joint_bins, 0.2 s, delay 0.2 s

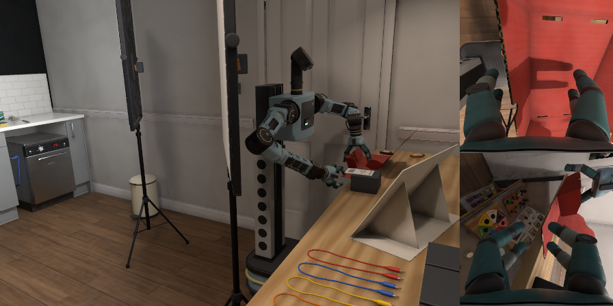R joints -6 79 -44 129 154 -15 -116, 318 -111 823, 32 87 -39, 14 36 92, 35, tips 19 -26 131, 19 26 131, -19 25 131, -19 -26 131. L joints 61 61 -78 138 -116 89 73, 343 171 848, 12 -1 -99, 99 -5 12, 112, tips 18 65 132, 19 -66 131, -19 -66 131, -19 64 132. Torso joints 656. Base. Camera 742 -1769 1392, -52 82 -25, 85 53 -4

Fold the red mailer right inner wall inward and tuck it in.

124 103 133 109 107 118 133 79 128 128 128 128 128 128 128 128 128 128 128 128 127 139 129 132 130 125 121 255 128 128 128 128 128 128 128 128 128 128 128 128 129 128 128 128
